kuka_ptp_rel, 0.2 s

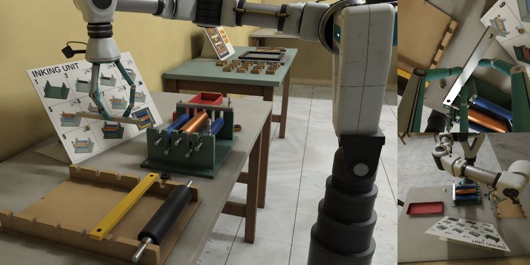R joints 101 8 -88 59 -86 95 -35, 632 69 165, -1 0 -100, -7 -100 0, 44, tips 0 -8 197, 33 19 201, -33 20 200. Torso joints 278. Camera 179 836 457, 24 -90 -37, -97 -26 0

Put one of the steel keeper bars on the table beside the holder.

PTP_REL {A1 -2.37, A2 0.09, A3 -1.05, A4 -0.13, A5 -1.30, A6 -2.39, A7 -0.35}
GRIP(29.1)
SET_index({index_x 0.3, index_y 3.3, index_z -0.4})
SET_middle({middle_x -0.6, middle_y 1.4, middle_z -0.6})
